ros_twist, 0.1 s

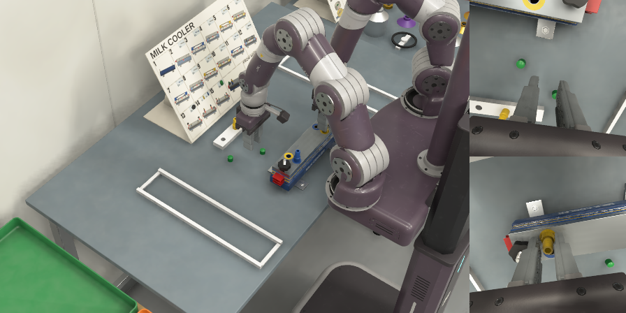R 287 -74 97, 0 0 -100, 0 100 0, 22. L 413 103 90, 0 0 -100, 1 100 0, 27. Base. Camera -336 1187 1445, 41 -55 -73, -80 -60 0

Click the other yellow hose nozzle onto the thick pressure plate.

right_twist: {linear: {x: -0.002, y: -0.001, z: 0.087}, angular: {x: 0.00, y: 0.00, z: 0.00}}
right_gripper: {position: 0.027}
left_twist: {linear: {x: 0.198, y: -0.131, z: -0.012}, angular: {x: 0.00, y: 0.00, z: 0.00}}
left_gripper: {position: 0.027}
cmd_vel: {linear: {x: 0.000, y: 0.000}, angular: {z: 0.00}}
